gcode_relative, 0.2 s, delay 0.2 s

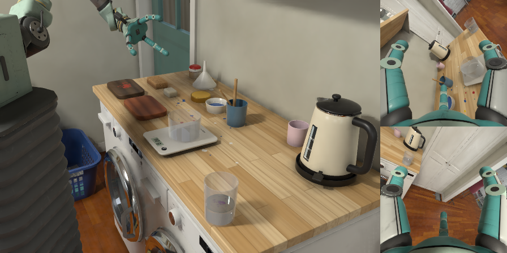R 303 -399 393, 87 46 -17, 49 -86 17, 142, tips 0 -82 147, 71 41 147, -71 41 147. L 307 507 318, 84 -52 -17, -55 -78 -31, 142, tips 0 81 147, 70 -40 147, -70 -40 147. Camera 784 -641 624, -26 85 -45, 96 29 0

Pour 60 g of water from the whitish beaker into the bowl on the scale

T1 G91 G1 X0.2 Y-0.2 Z-0.1
T2 G91 G1 X32.6 Y-28.0 Z-18.4 A3.7 B1.9 C-0.4 S142.1
T2 M100 (thumb) 0.0 -1.0 0.1
